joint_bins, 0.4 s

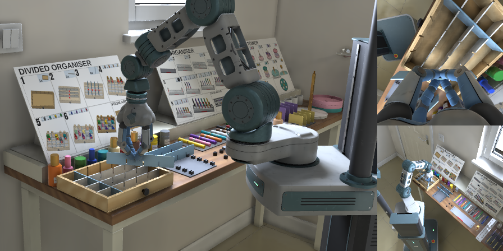R joints -29 69 22 114 0 44 14, 478 -150 87, 0 0 -100, 58 -81 0, 5, tips 0 -12 157, 12 0 157, 0 12 157, -12 0 157. Torso joints 589. Base. Camera 512 1222 589, -13 -95 -29, -99 12 5

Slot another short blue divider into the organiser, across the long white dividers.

129 127 130 124 128 130 156 0 128 128 128 128 128 128 128 128 128 128 128 128 128 128 128 128
